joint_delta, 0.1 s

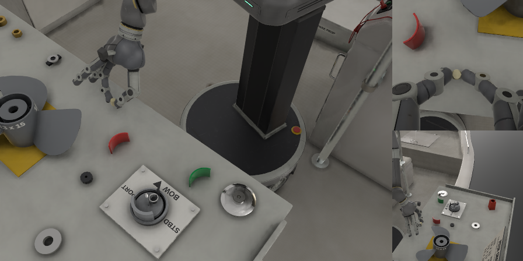R joints -23 38 -26 133 123 37 -63, 576 41 60, 51 19 -84, 35 -94 0, 12, tips 0 -20 175, 30 110 168, 0 15 177, -30 110 168. Torso joints 805. Camera 760 698 816, -33 -47 -82, -82 57 1

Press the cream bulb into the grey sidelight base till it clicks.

R473439516498480418575488t500507497i500494503m500489496r500494503
